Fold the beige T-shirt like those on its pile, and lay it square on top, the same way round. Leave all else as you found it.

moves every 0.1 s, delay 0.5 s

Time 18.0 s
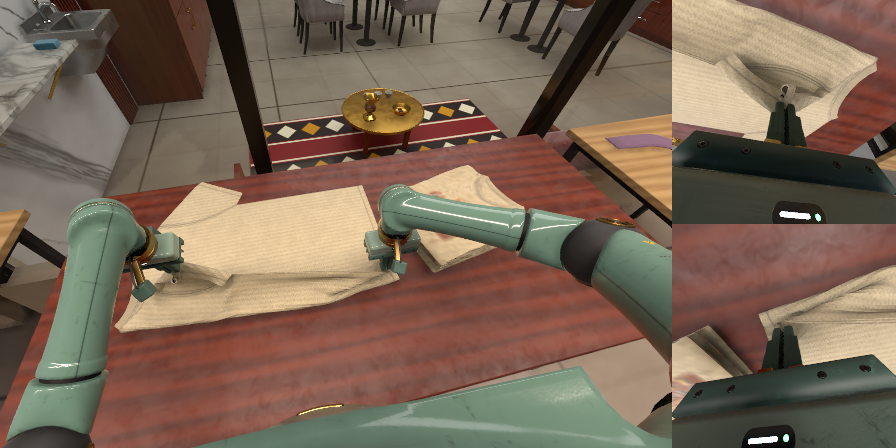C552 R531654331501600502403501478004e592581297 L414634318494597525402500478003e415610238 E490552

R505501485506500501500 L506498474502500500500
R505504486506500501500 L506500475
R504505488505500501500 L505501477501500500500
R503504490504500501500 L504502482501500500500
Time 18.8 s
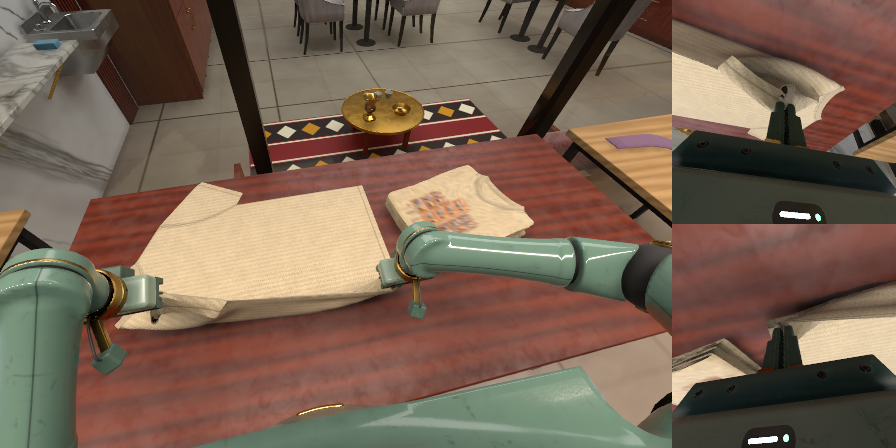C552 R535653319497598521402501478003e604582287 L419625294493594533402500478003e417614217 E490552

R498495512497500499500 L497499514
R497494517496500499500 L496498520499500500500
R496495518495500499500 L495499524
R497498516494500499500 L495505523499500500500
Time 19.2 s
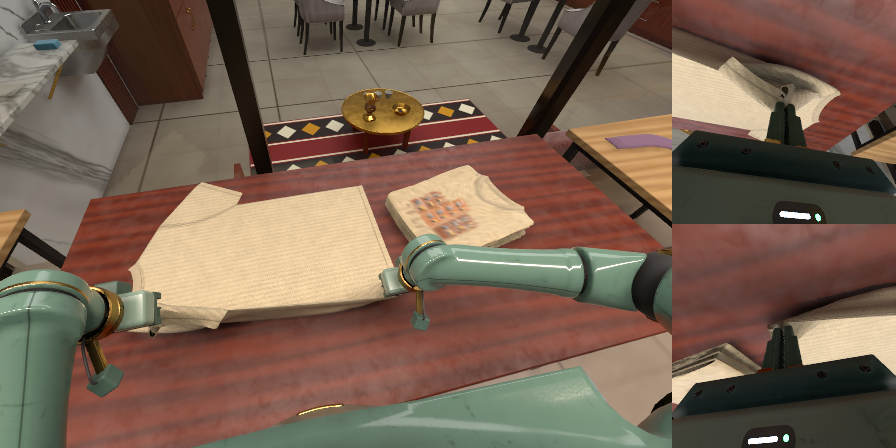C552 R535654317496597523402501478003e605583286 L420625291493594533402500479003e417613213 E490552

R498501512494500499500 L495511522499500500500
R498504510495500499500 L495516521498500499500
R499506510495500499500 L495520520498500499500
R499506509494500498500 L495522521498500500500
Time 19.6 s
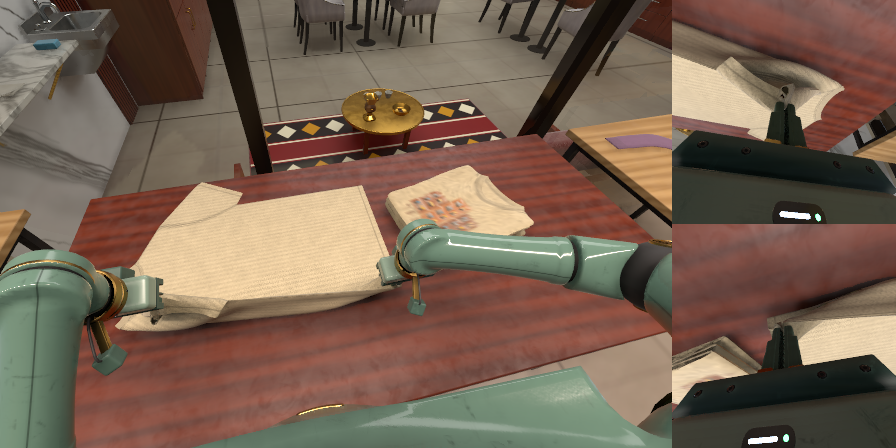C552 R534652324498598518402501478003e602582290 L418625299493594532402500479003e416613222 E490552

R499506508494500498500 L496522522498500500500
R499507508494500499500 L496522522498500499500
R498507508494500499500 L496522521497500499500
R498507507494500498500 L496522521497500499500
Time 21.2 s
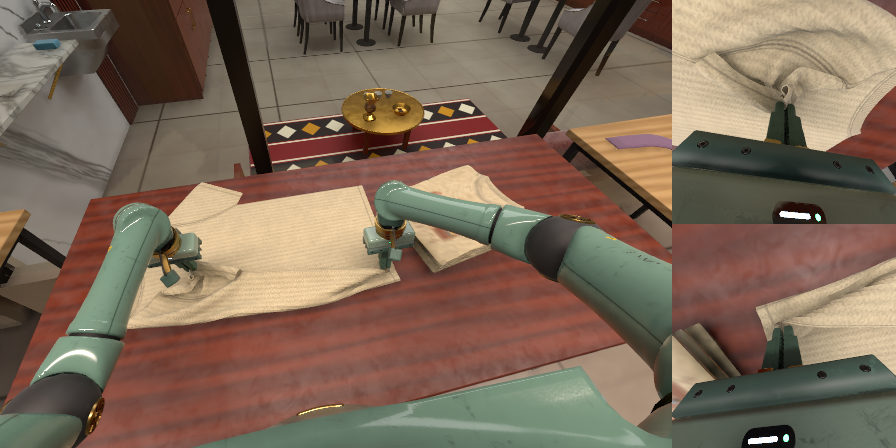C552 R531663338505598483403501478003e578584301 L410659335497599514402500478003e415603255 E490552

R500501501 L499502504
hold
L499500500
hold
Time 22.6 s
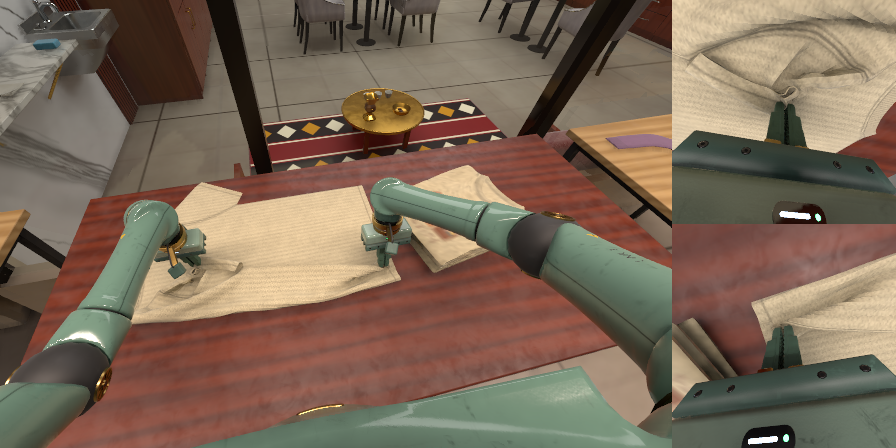C552 R531663340505598481403501478003e574584302 L409662340497599514402500478003e416600261 E490552

R500493489506500501500 L506486475502501500500
R500493487506500502500 L506487472
R501493486506500502500 L507488470501500500500
R501495486506500501500 L507491470502500501500
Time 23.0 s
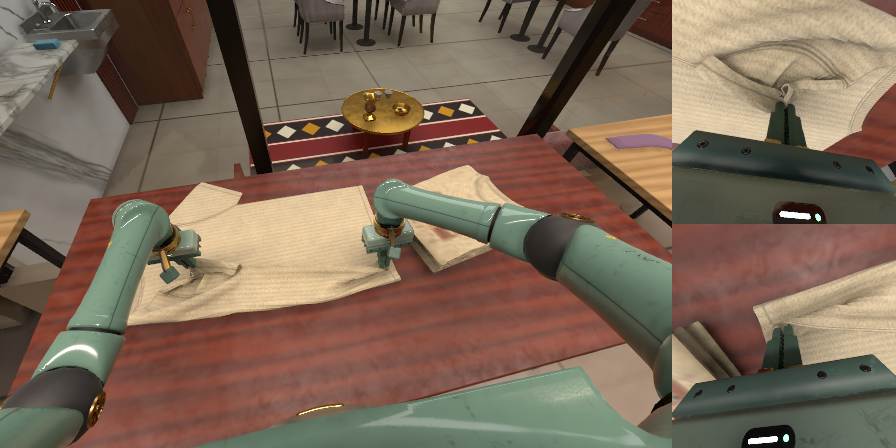C552 R531661338504599486403501477003e579584301 L410656334496599516402500478003e415603254 E490552

R502497486506500501500 L507494469502500501500
R502498485506500502500 L506496469502500500500
R502499485506500502500 L507497468502500500500
R502500484506500501500 L508498466502500500500
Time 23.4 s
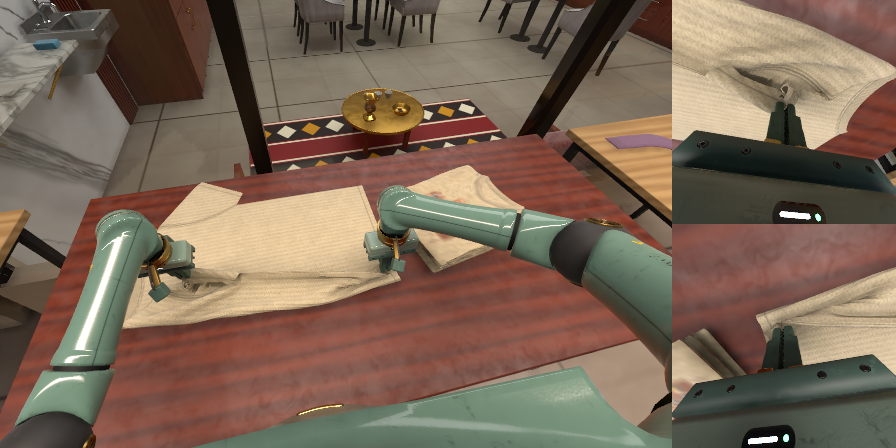C552 R531658332502600496403501477003e589583297 L413649321496598520402500479003e414609240 E490552

R502499483505500501500 L508498466502500500500
R503499484505500501500 L508498467502500500500
R504500485506500501500 L508499467502500501500
R503501484506500501500 L507502466502500501500
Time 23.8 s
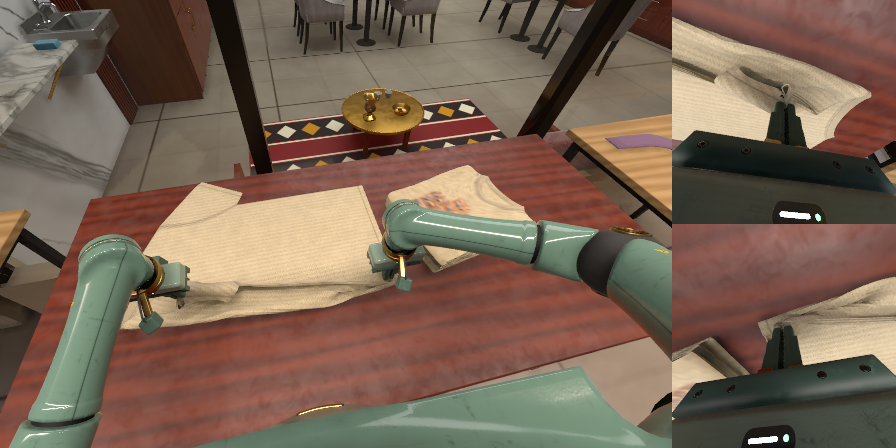C552 R532657326499600506403501478003e596583293 L416647308495597523402500479003e414612225 E490552

R503501484505500501500 L507504466502500500500
R503503484505500501500 L507508466502500500500
R503505484505500501500 L507511466502500501500
R502505485504500501500 L507512466502500501500
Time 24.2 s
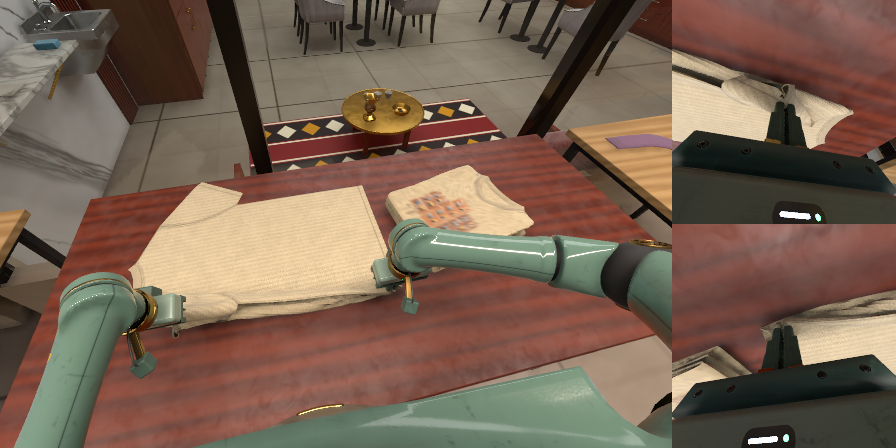C552 R533657319498599514403501478003e601584289 L420646293494596527402500479003e415612209 E490552

R503506486504500501500e506501492 L507513467502500500500
R503506487504500501500 L507513470
R502506488503500501500 L506513472501500500500
R502506489503500501500 L506514472
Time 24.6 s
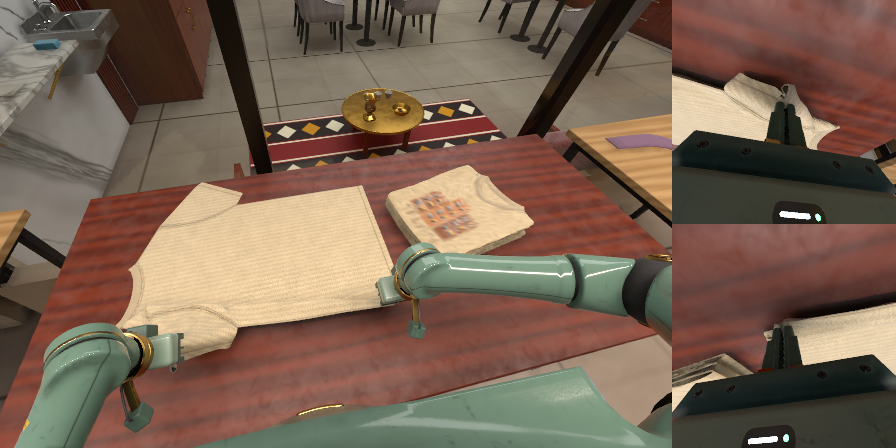C552 R534658312496597522402501478003e604586284 L423649278493595530402500479003e415608191 E490552

R502506490503499501500 L506514473501500500500
R502506491502499500500 L505514475
R502506492502500500500 L504513479501500500500
R502505493 L503511484
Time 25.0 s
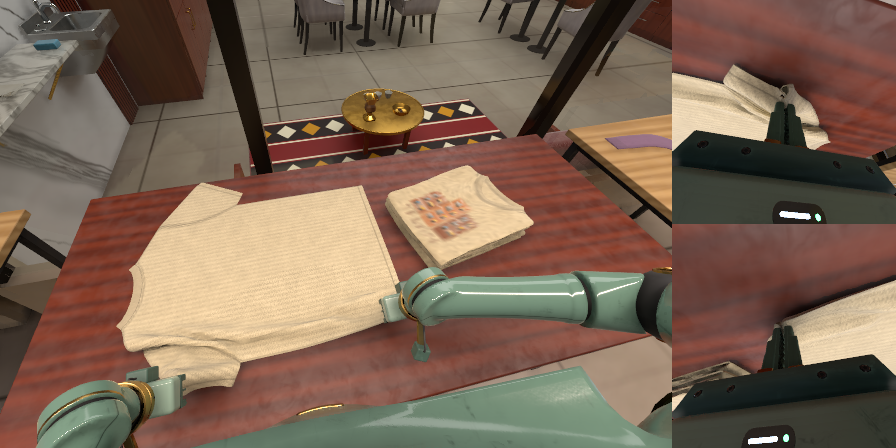C552 R535661306495596527402501478003e606587280 L426655265493594532402500479003e415600176 E490552

R501504494501500500500 L503508487
R501503495501500500500 L503507490
R501503495501500500500 L502506491
R501503496 L502505493
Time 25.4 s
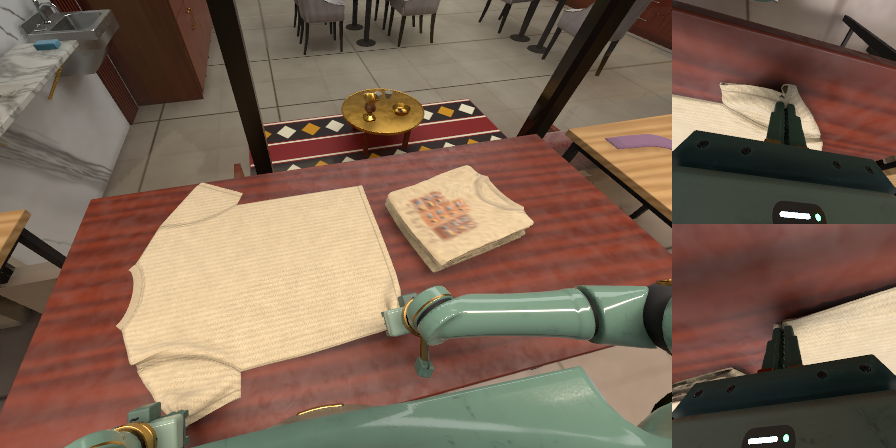C552 R536664302494595531403501478003e608588277 L428661254493594534402500479003e416593167 E490552

R501502497501500500500 L501504496
L501502498
R500500499 L500500499
hold
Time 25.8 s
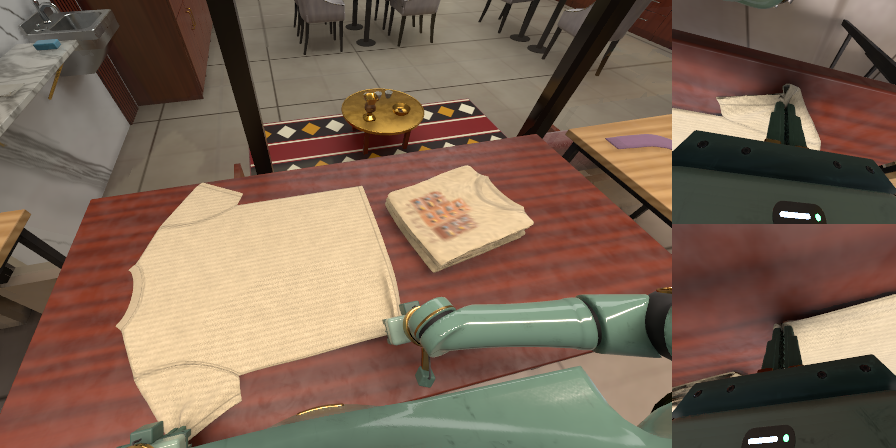C552 R537666300494594533403501478003e608589275 L429665249493594534402500479003e417590164 E490552

hold
hold
hold
R500499500499500501500 L500493502
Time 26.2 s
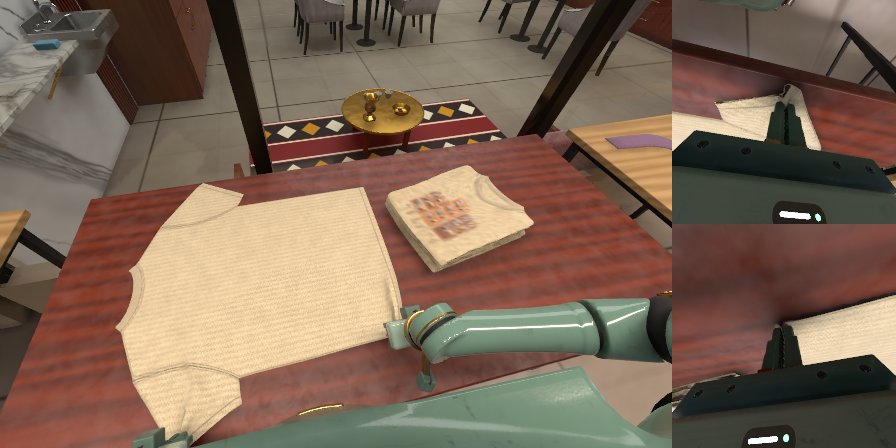C552 R537666299494594533403502478003e608589275 L429666248493594534402500479003e418590164 E490552

L499486505500500501500
R500498501 L498485507
R501498502 L497485509
R501497502 L496485511499500500500
R500497501499500500500 L496485513
R500496502498500499500 L496485516499500500500
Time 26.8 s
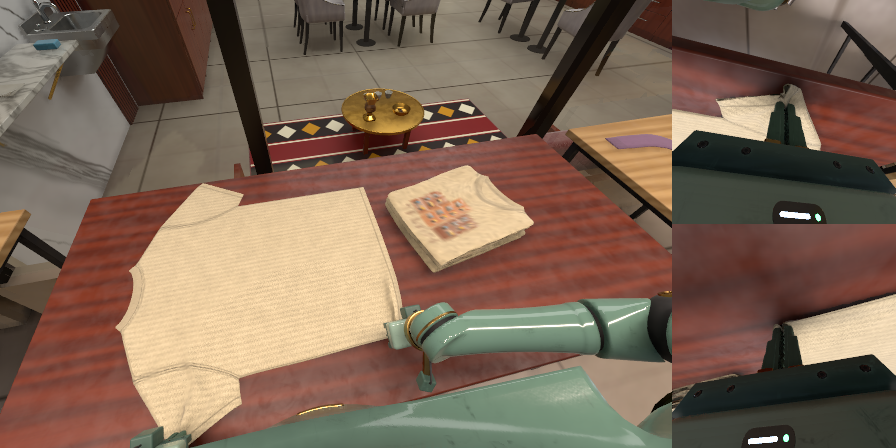C552 R537666299493594533402500478003e608589275 L429663249492594534402500479003e418590164 E490552

R500495502498500499500 L495486518498500499500e495514518
R500495502497500499500 L495488520498500499500e494516521
R500495503497500499500 L495490521498500500500
R500495504497500500500 L495492522498500500500
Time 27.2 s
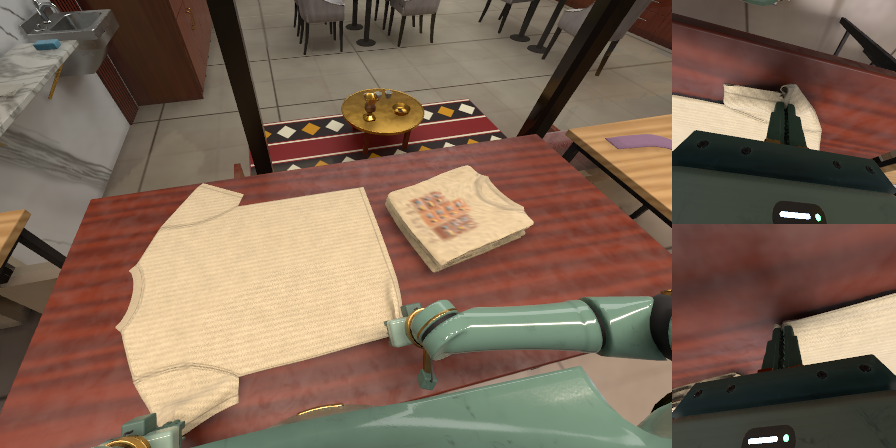C552 R537665299493594532403500478003e609589275 L428656254492594533402499479003e417592166 E490552

R500495505497500500500 L495494522498500499500
R500495505496500499500 L494495523498500499500
R499495506496500499500 L494495524498500500500
R499495507496500499500 L494496525498500500500
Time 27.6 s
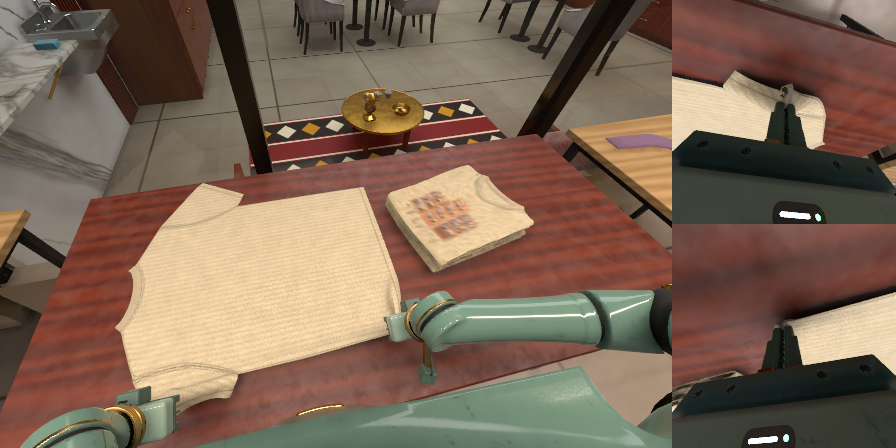C552 R537663300494596528403501478003e609587277 L425651262493595530402499479003e415599175 E490552

R499495507496500499500 L495496524498500499500
R499496507496500499500 L495497524498500499500
R499497507496500499500 L495498524498500500500
R499497508495500499500 L495499523498500500500
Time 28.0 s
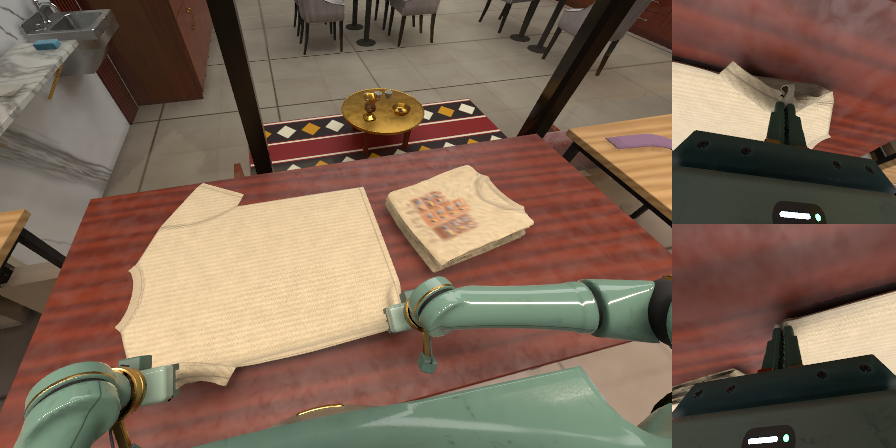C552 R537660303495597523403500478003e608586279 L423648273493596527402499479003e415606187 E490552

R499498509495500499500 L495500523498500499500
R498498510495500499500 L495501523498500499500
R498498510494500498500 L496502522498500500500
R499499511494500498500 L496502522498500500500
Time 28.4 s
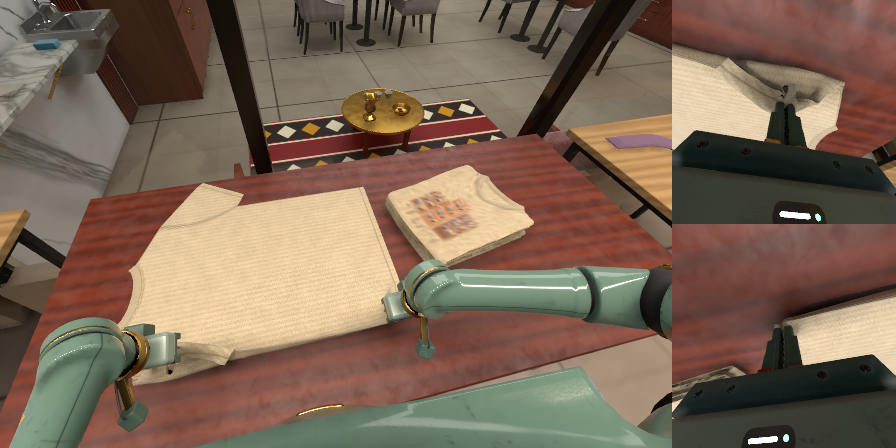C552 R536659306497598517402500478003e606585283 L420647283494597524402499479003e414611201 E490552

R499499511494500499500 L495502522498500500500
R498499511495500499500 L496502521498500500500
R498499511495500499500 L496503519498500499500
R499500511494500499500 L496504518498500499500
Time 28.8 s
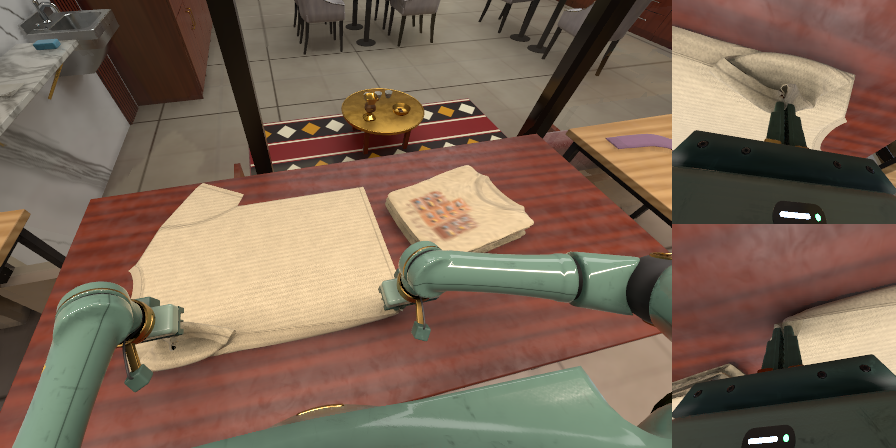C552 R535658310499600509403501478003e603584286 L418648293495598520402500479003e414612213 E490552

R498501511494500498500 L496504518498500500500
R498501511495500498500 L496504518498500500500
R498501510495500499500 L496505517498500500500
R498501510495500499500 L497505515
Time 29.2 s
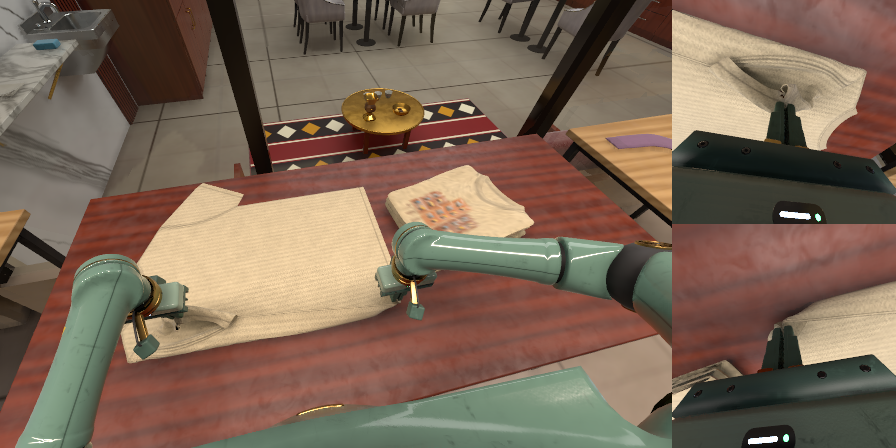C552 R535657315500600500402500478003e600583290 L416649303496598517402499479003e414612224 E490552

R499501508496500499500 L497504513499500499500
R499501506497500499500 L497504510499500499500
R498501505497500500500 L498504508499500500500
R499501505498500500500 L499503506499500500500
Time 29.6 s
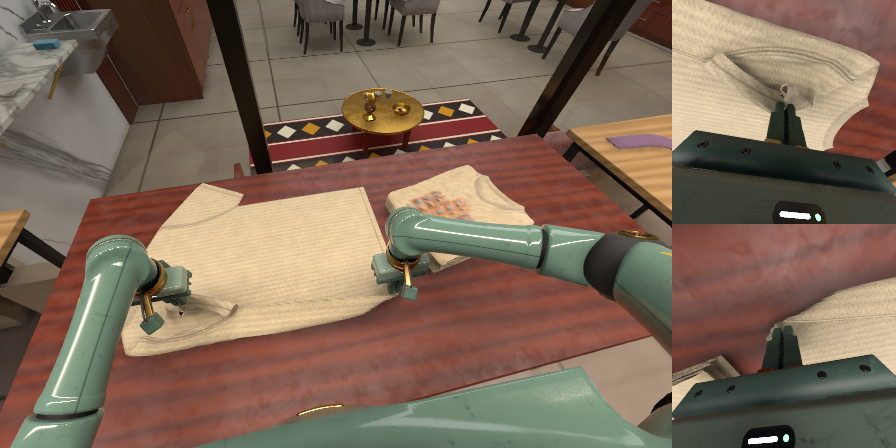C552 R534658320502600491402501478003e595583294 L415652311496599513402499479003e414611233 E490552

R500501504498500499500 L499503505
R500501501
R500501500500500500500
R500500499
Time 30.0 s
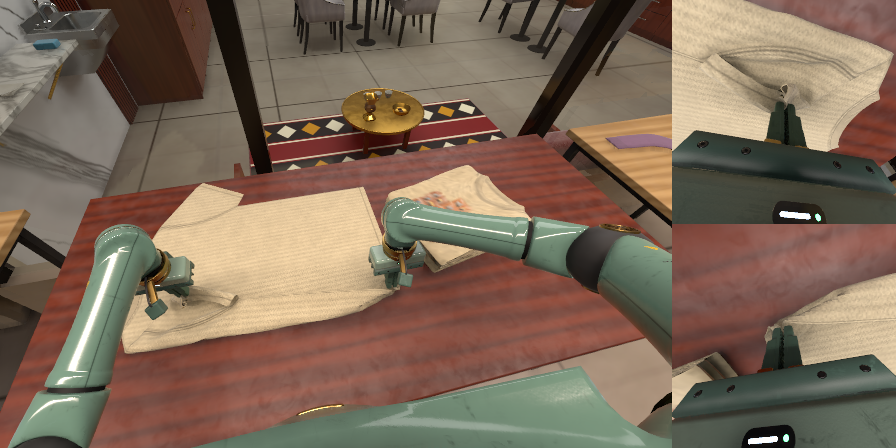C552 R533659323504599486403500478003e591583296 L413654316497599511402499479003e414610238 E490552

hold
hold
hold
hold
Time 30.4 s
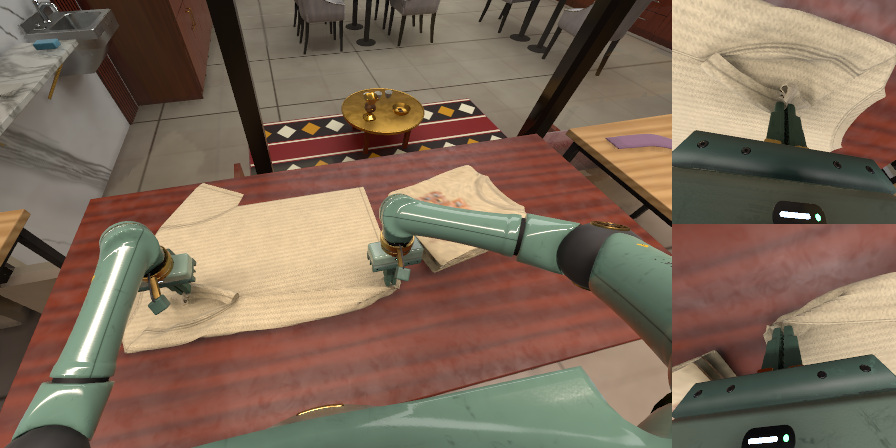C552 R533659325504599484402500478003e589583297 L413655317497599510402499479003e414609240 E490552

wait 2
R499501504499500499500 L499503504498500499500
R498502509497499499500 L498506509496500499500
R498503512496499499500 L498508512495500499500
R498504512496500499500 L498508512496500499500
R498504512496500499500 L498508512497500499500
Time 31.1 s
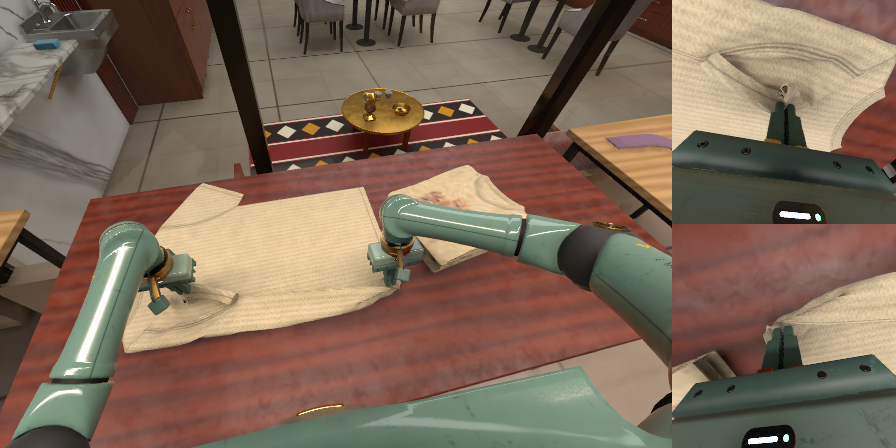C552 R533659324504599484402500478003e589583297 L413655317497599511402499479003e414609240 E490552

R498504513496500499500 L497509513498500500500
R498505513496500499500 L498509514498500500500
R498505513497500499500 L498507513498500499500
R498504511498500499500 L498505510
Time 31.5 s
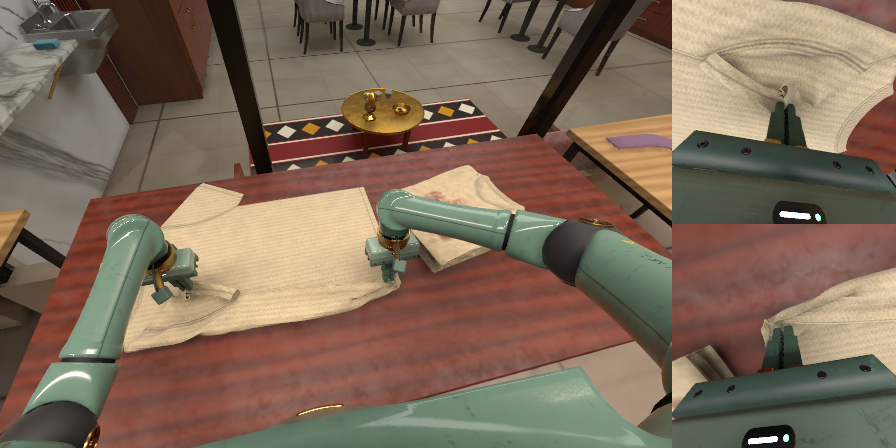C552 R532661329506597478403501477003e583584299 L412658322499600504402500478003e415607248 E490552

R498504508498500499500 L499504507499500500500
R499503506 L499503505
R499502504 L499502504499500500500
R500501502500500500500 L499501502
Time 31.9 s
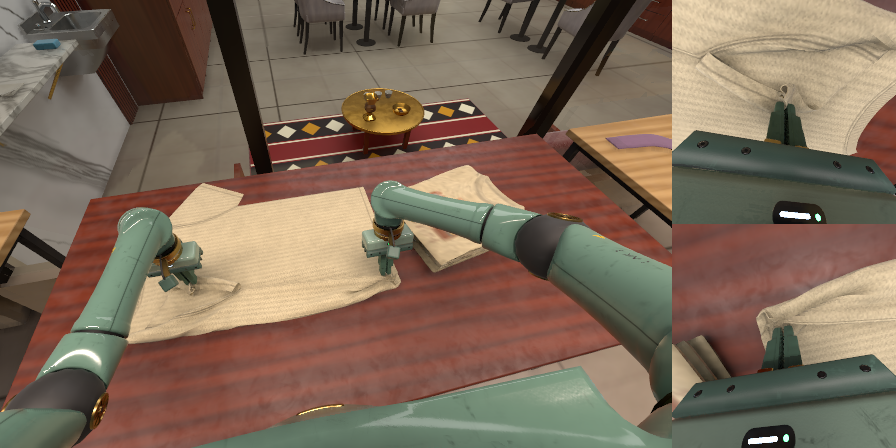C552 R531663335507596472403500477003e574584302 L411662327500600499402500478003e416603256 E490552

hold
hold
hold
L500499500
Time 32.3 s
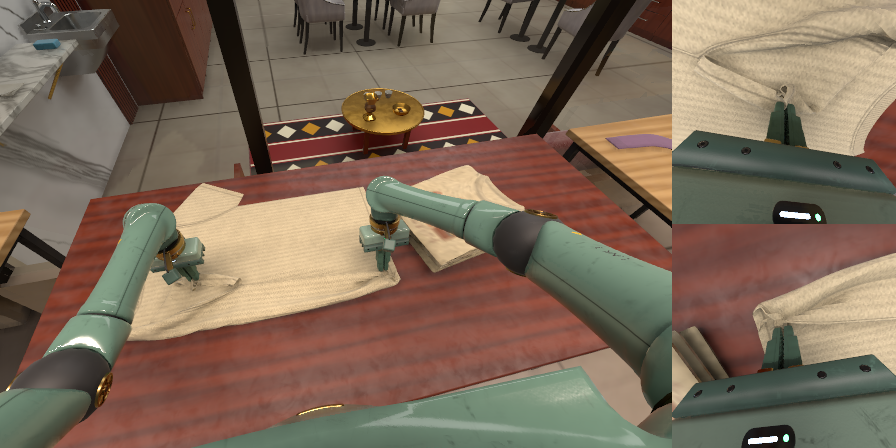C552 R530665338508595470403501477003e568584303 L410664330500600498402500478003e416600260 E490552

hold
R500500500500500500515 L500500500500500500516
R502500501 L500502500
R503499502500500500520 L500502501501499500529
R504499503 L500500502
R504498503501500500505 L500498502500500500505
R501495503502500500500 L500495503501500500500
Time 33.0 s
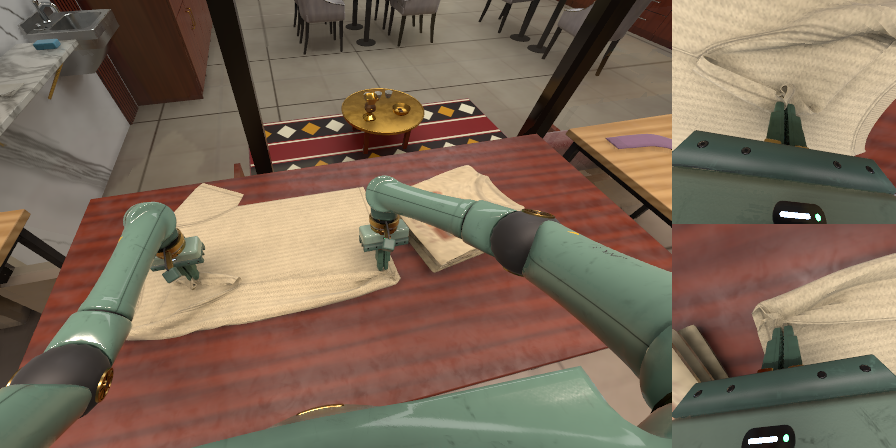C552 R530665338508595470403501477003e567584303 L410664331500600498402500479003e416600261 E490552

R500491504503500500500 L499491504502500500500
R499486505506500501500 L499487503503500501500
R499481505509500502500 L499482503505500501500
R498475506512500503500e528488501 L499477504507500502500
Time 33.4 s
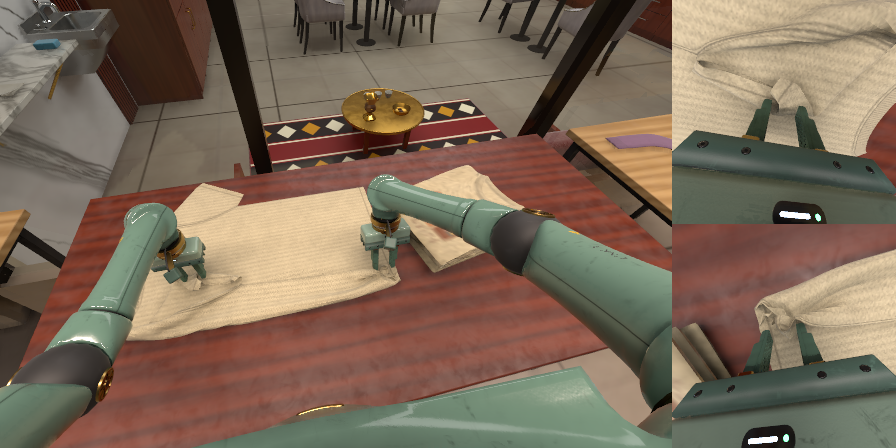C552 R531665339508595469403501477035e567584303 L410665331500600498403500478035e416600261 E490552

R497472508513500503500 L498473504509500502500
R497471510514500504500 L497472503510500502500
R496472511515500504500 L496473504510500502500
R496472513516500504500 L496472505511500503500
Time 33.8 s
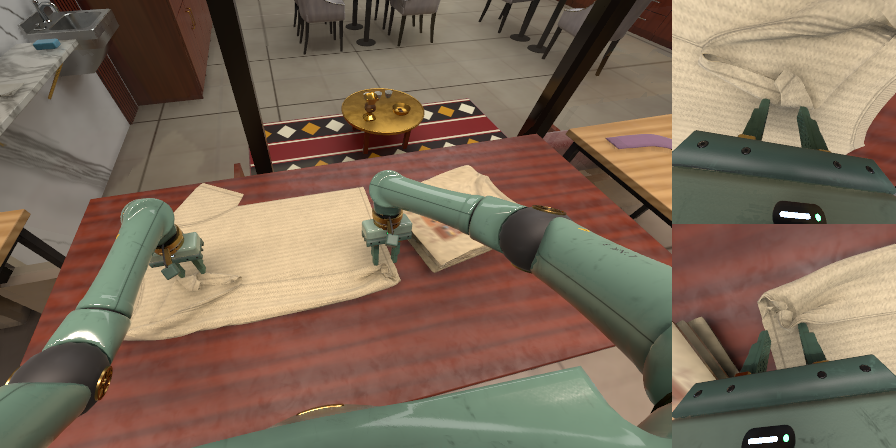C552 R531660341507597477403501477040e575582303 L410660333500600502402500478040e416601259 E490552

R496472515516500504503 L496472505512500503500
R495472516516500503500 L495473505513500503500
R495474515515500503495 L494475505513500502503
R495477513514500504500 L495477505512500502500
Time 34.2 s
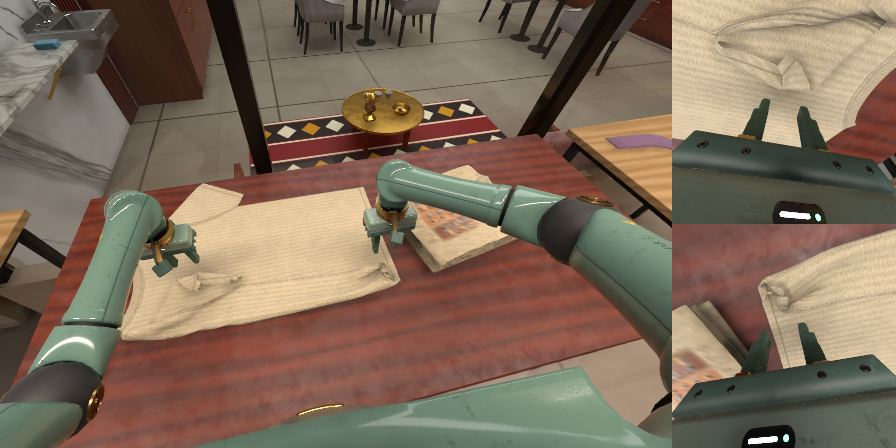C552 R530648345502600498403501478040e586576303 L409649335496599516403500478040e413603254 E490552

R496480512513500503500 L496480505510500503500
R497484512512500503500 L496483505509500502494
R497486511511500502500 L496486504509500502500
R497488509510500502500 L496488504508500502500
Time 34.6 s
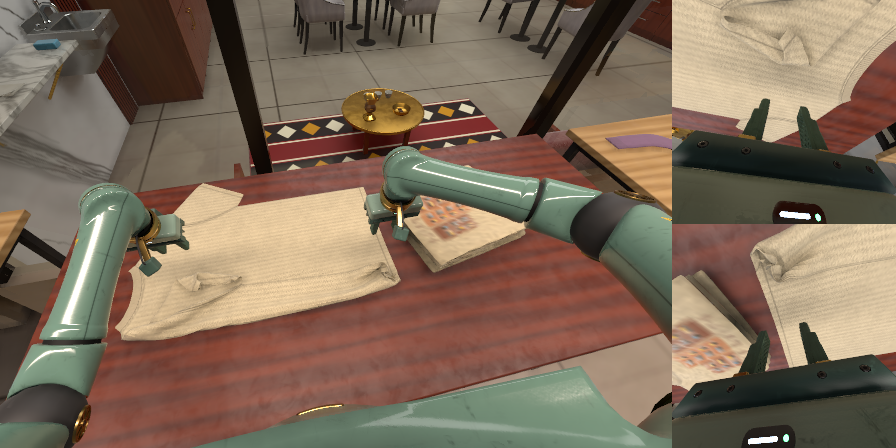C552 R528636352497597522402502478041e592573302 L407637337492594534403500478040e410605248 E490552

R497491507508500502503 L497490503506501501500
R498495503 L499495502504501500500
R500498501502500500495
R500499500501500500500
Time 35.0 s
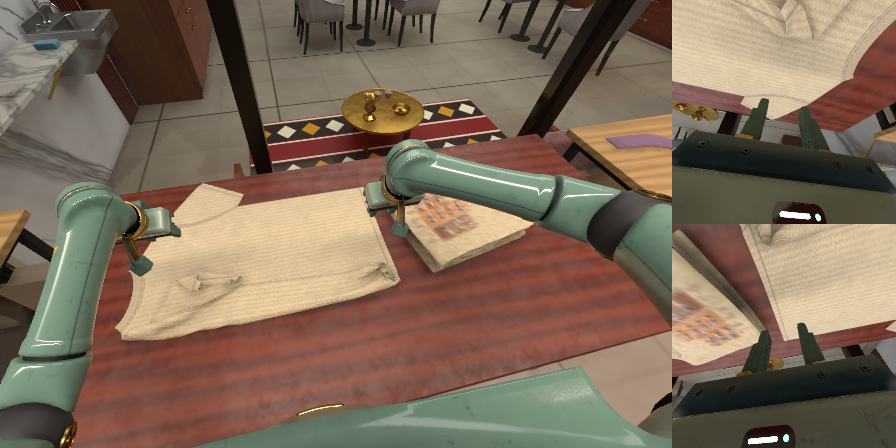C552 R526628357492591540402501478038e595573301 L405629339489587548403500478037e408605244 E490552

L500499499
R500500500
hold
hold
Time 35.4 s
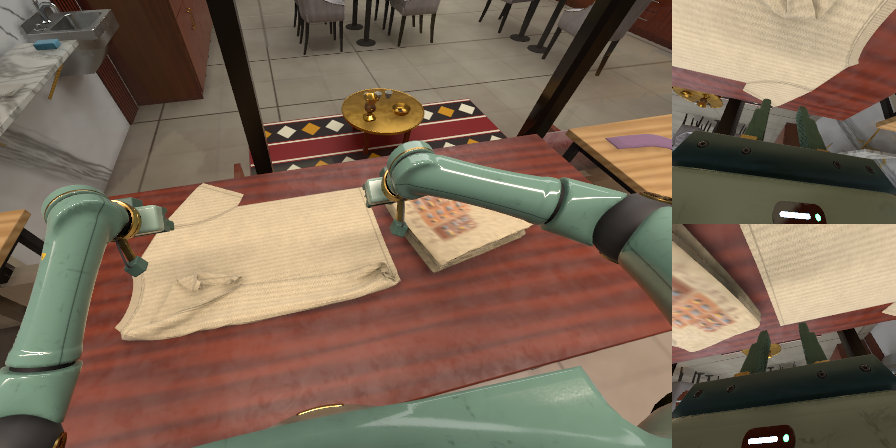C552 R525625359490587548402501478041e595573300 L404626340488583555402500478037e407605243 E490552

hold
R500499499
hold
Re501501502 Le500504503
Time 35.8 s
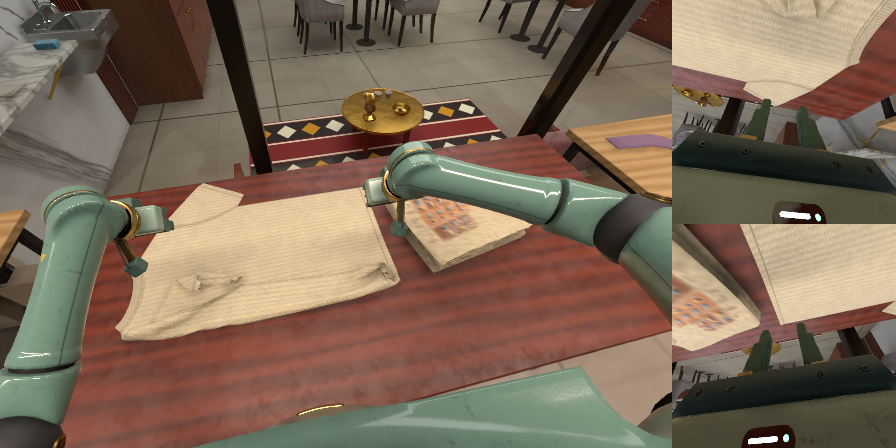C552 R525625359490587549402501478036e595573300 L404626340488583555402500478037e407605243 E490552

Re502504503 L500499500e500508504
R500499500e502506503 Le499509505
Re502506503 Le499509505
Re502507504 Le499511506
Re502508504 Le499512507
R501499500e502509505 Le499513508
Re502510505 L500499500e500515509
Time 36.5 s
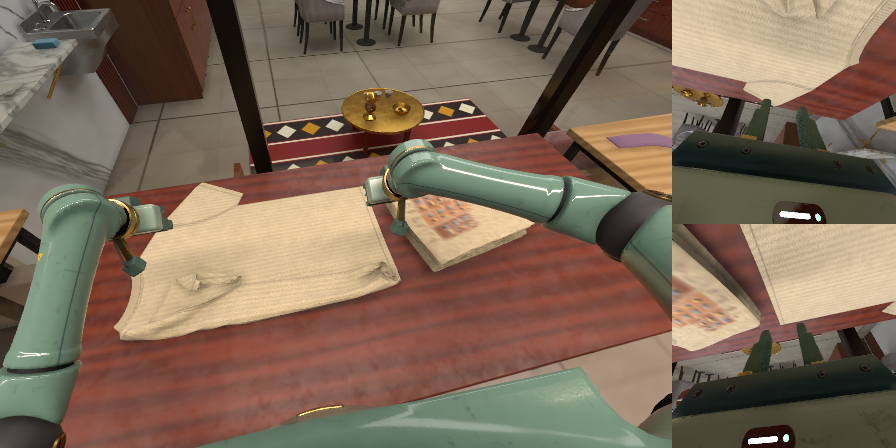C552 R526623359490587549402501478036e596572301 L404623340488583555402501478037e407606243 E490552

Re502511506 Le500516511
Re502511507 Le499517512
Re501511507 Le499517513
Re501512507 Le500517514
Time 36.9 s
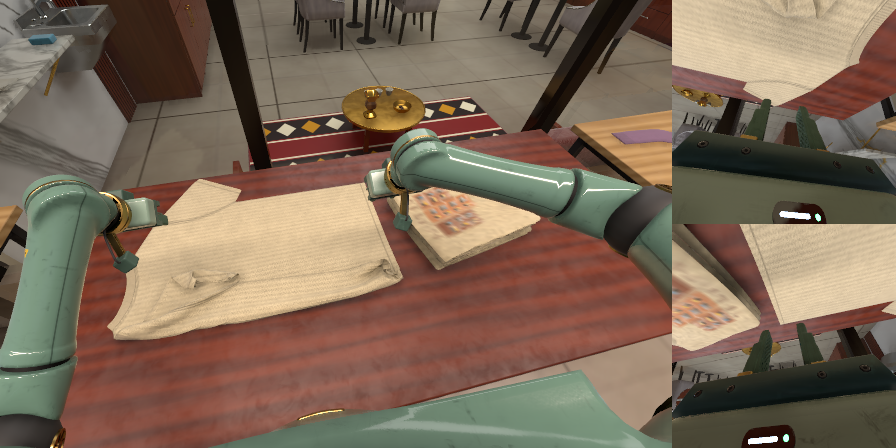C552 R526617357490587549402501478036e598570301 L404617338488583555402500478037e407605245 E490552

Re501511508 Le500517514
Re501511508 Le499516515
Re500511508 Le499516515
Re500511508 Le500515516
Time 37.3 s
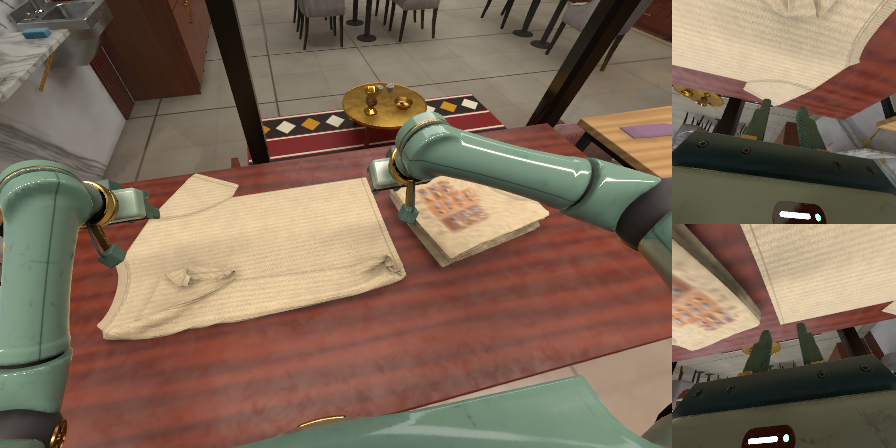C552 R526608355490587549402501478036e599566301 L404609336488583555402500478037e407604247 E490552

Re500510508 L501499499e499515516
Re500510509 Le498514517
Re500510509 L500500500e497514517
Re500510509 Le495512517
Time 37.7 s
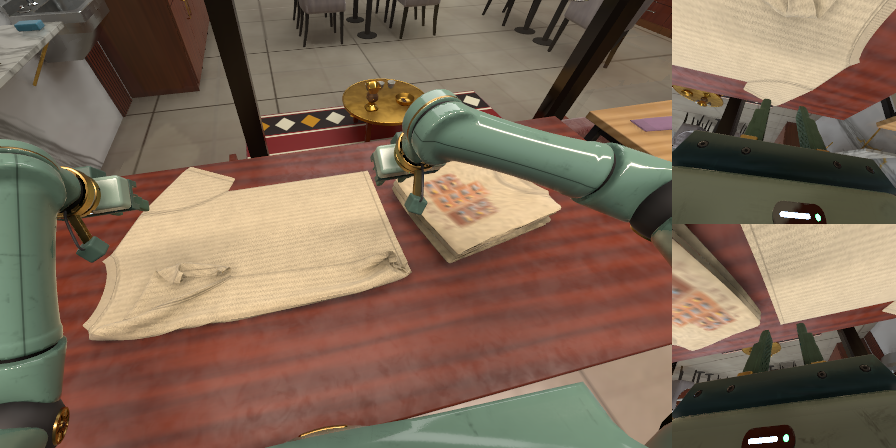C552 R527599352490587549402501478036e600562302 L405599333488583555402500478037e407603250 E490552

Re499510509 Le489509515
Re499509509 Le482506512
Re499508509 Le474501509
Re499508509 Le469497507
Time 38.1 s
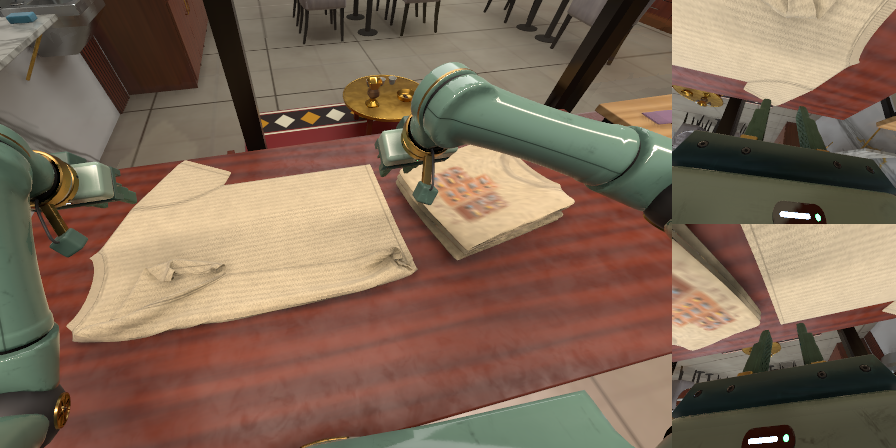C552 R528590349490587549402501478036e601557302 L406590329488583555402500478037e407600253 E490552

R500500499e499507508 Le473496505
Re499505506 L500500500500500500500e479496504
R500500500e499504505 Le485496503
R500501500e499503504 L500500499e488498502
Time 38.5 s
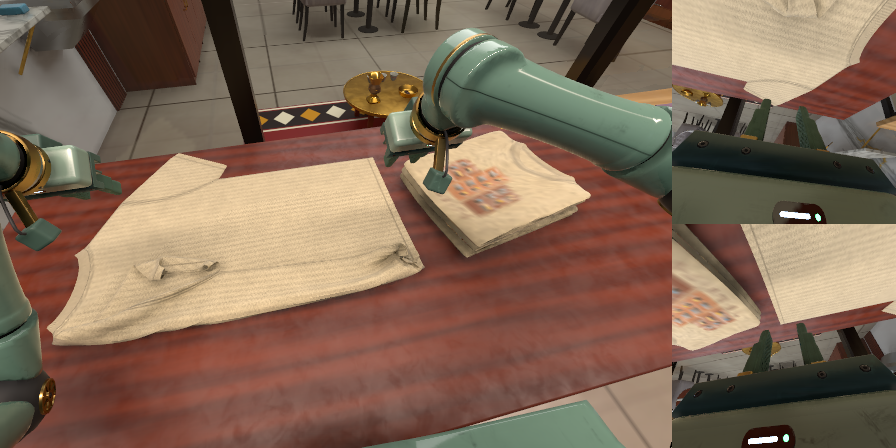C552 R528580345490587549402501478036e602552302 L407581326488583555402500478037e400594255 E490552

Re499503503 Le492499502
L500501500
hold
hold
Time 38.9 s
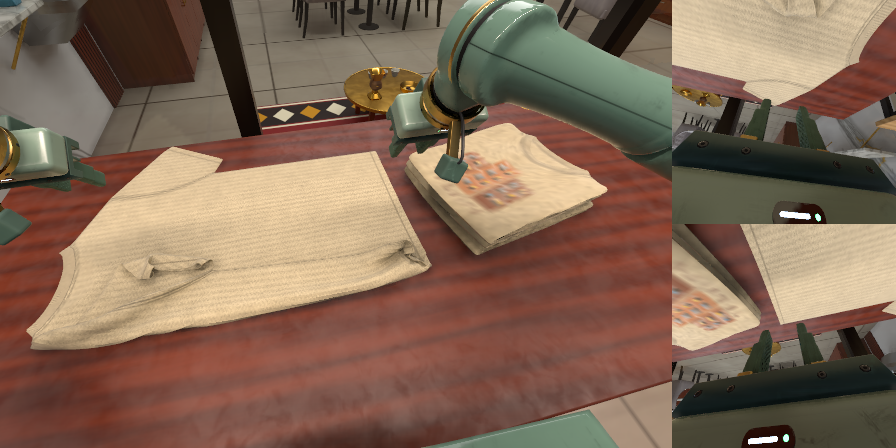C552 R529573341490587549402501478036e602548301 L407574322487583555402500478037e391585253 E490552

L500500499
Re500501502 Le494498501
hold
hold
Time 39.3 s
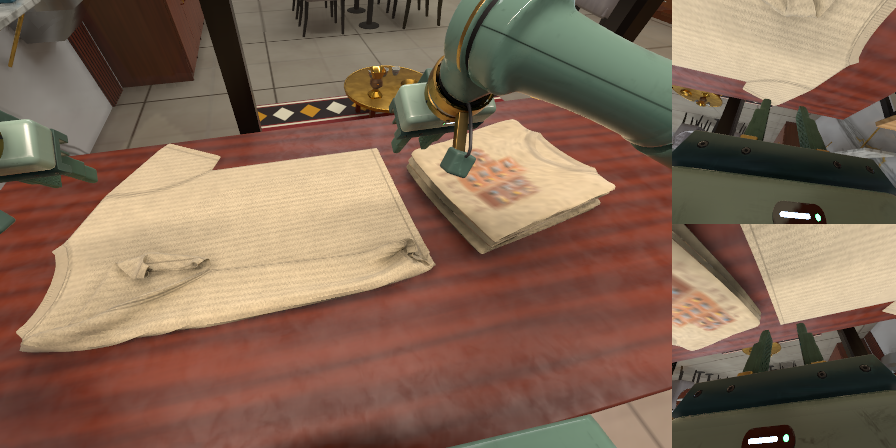C552 R529571340490587549402501478036e603546301 L407571321488583555402500478037e389582252 E490552

Re499501502 Le495498501
hold
Re499502502 Le494498502
hold
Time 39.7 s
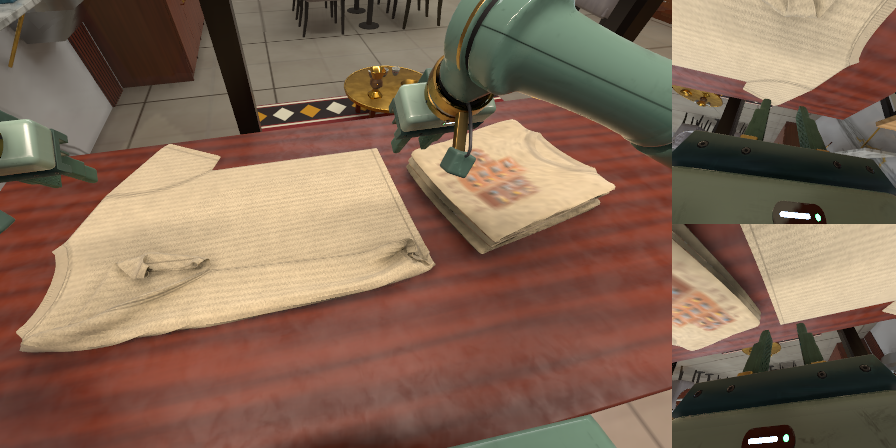C552 R529570340490587549402501478036e603545301 L407571321488583555402500478037e387581252 E490552

Re499502502 Le495498502
R500499499
Re499502502 Le495498502
hold
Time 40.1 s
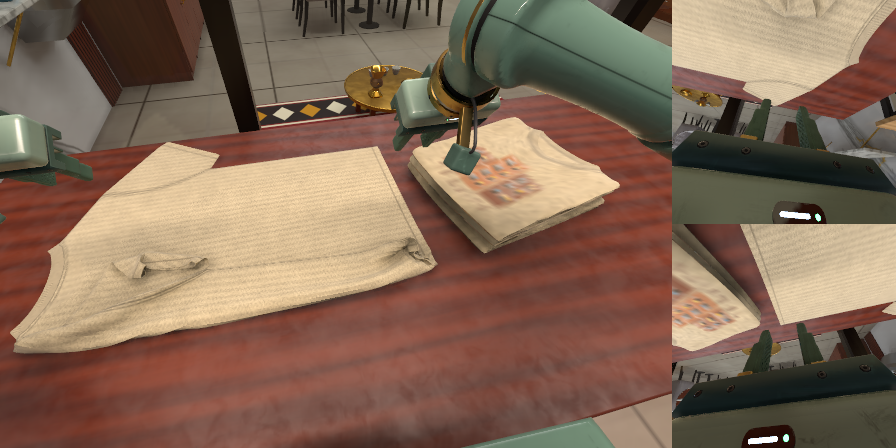C552 R529569339490587549402501478036e603544301 L407569320488583555402500478037e386578252 E490552

L500500499
Re500501501 Le497499501
hold
hold
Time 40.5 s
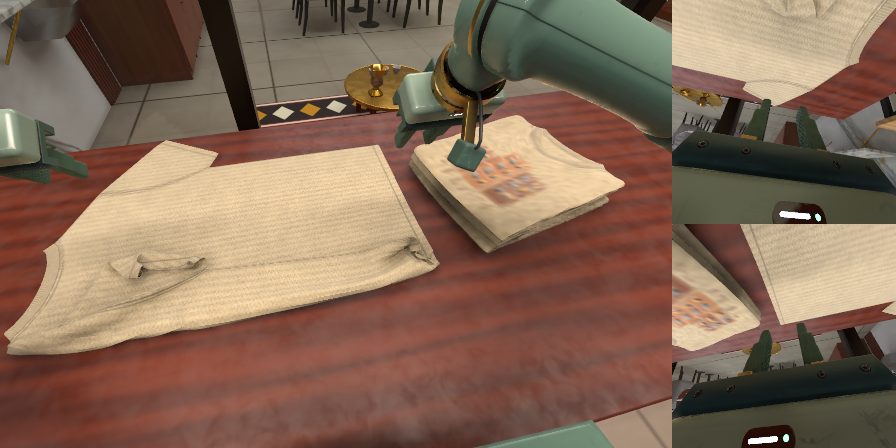C552 R529567338490587549402501478036e603543301 L408567319488583555402500478037e384576251 E490552

hold
hold
hold
hold
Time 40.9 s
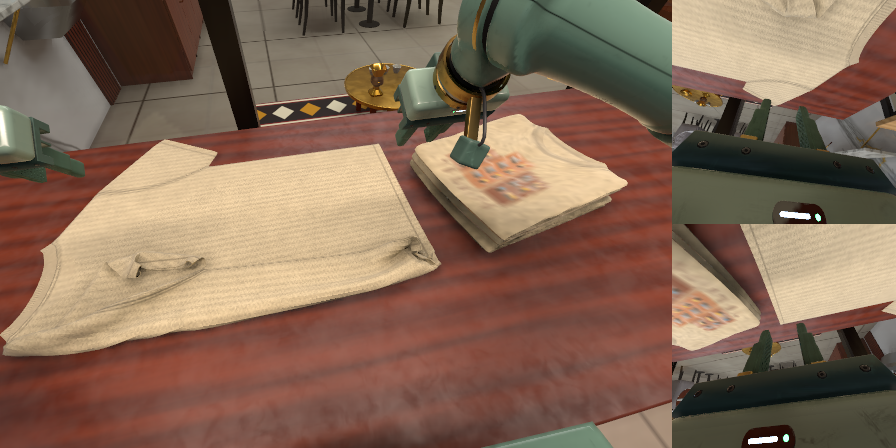C552 R529565337490587549402501478036e603542301 L408566318488583555402500478037e383574251 E490552

R498501510500501500503 L497501513e507504508
R496502521500501500497 L494502527502500501500e515508516
R495504526 L494504533503500501500e518510516
R496504526500500500494 L495505531503500501500e518508514
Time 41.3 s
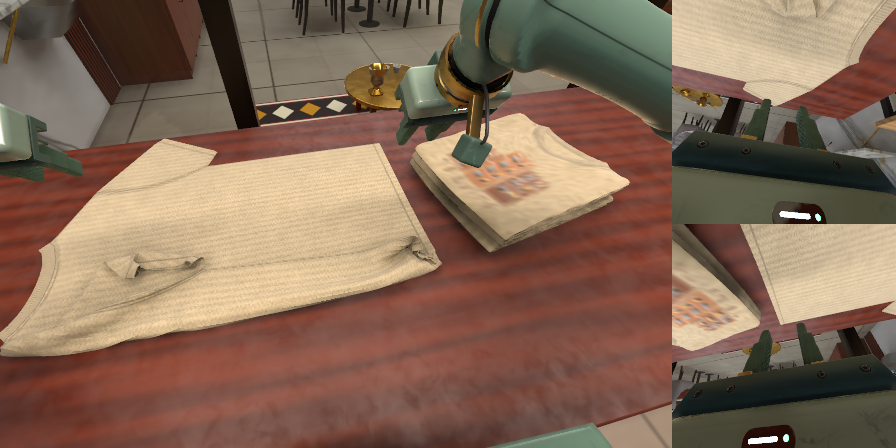C552 R530565337490587549402501478036e603542300 L408566318488583555402500478037e383574251 E490552

R496504524 L494505529503500501500e514506510
R495505523 L494507529504500501500e513506510
R495507524 L494508530504500501500e516508510
R495508524 L494508530504500501500
